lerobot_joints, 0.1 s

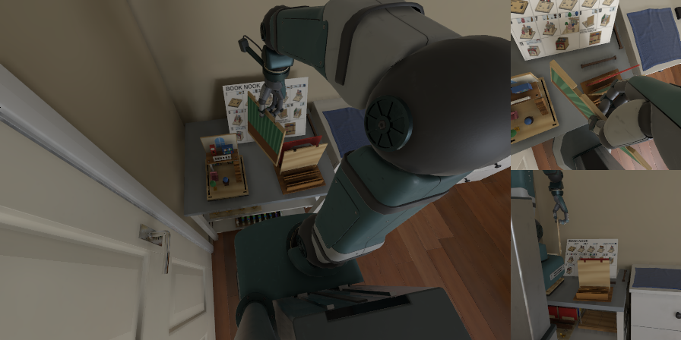R joints -6 0 112 68 66, 433 76 1208, -30 52 -80, 40 -69 -60, 0, tips 20 60 115, 23 74 99, 5 76 105. Torso joints 718. Base. Head -10 61. Camera 6 162 1652, 48 -8 -87, -17 -99 0
{"j1.pos": -5.9, "j2.pos": -0.4, "j3.pos": 112.4, "j4.pos": 67.9, "j5.pos": 66.0, "grip.pos": 0, "thumb_x.pos": 20.1, "thumb_y.pos": 60.0, "thumb_z.pos": 114.9, "index_x.pos": 22.6, "index_y.pos": 73.6, "index_z.pos": 99.2, "middle_x.pos": 4.5, "middle_y.pos": 75.9, "middle_z.pos": 105.5, "t1.pos": 718.0, "forward.pos": 0.0, "left.pos": 0.0, "turn_left.pos": 0.0, "pan.pos": -9.6, "tilt.pos": 60.6}

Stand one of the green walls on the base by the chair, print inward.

{"j1.pos": -8.8, "j2.pos": 1.2, "j3.pos": 110.8, "j4.pos": 67.7, "j5.pos": 57.0, "grip.pos": 0, "thumb_x.pos": 22.0, "thumb_y.pos": 69.4, "thumb_z.pos": 108.6, "index_x.pos": 22.6, "index_y.pos": 71.2, "index_z.pos": 99.4, "middle_x.pos": 4.6, "middle_y.pos": 73.4, "middle_z.pos": 105.4, "t1.pos": 718.1, "forward.pos": 0.0, "left.pos": 0.0, "turn_left.pos": 0.0, "pan.pos": -9.4, "tilt.pos": 60.6}
